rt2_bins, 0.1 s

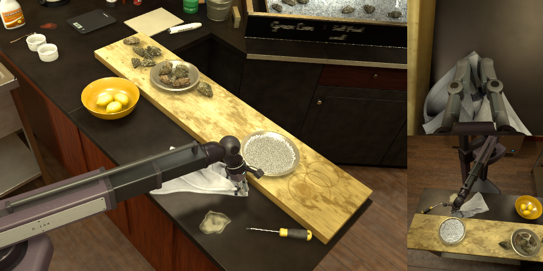R 354 -726 -16, -23 -37 -90, -84 54 0, 10. Camera -454 -525 1093, 69 -3 -72, 2 -100 6

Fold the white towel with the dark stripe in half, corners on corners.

0 128 128 128 128 128 128 170
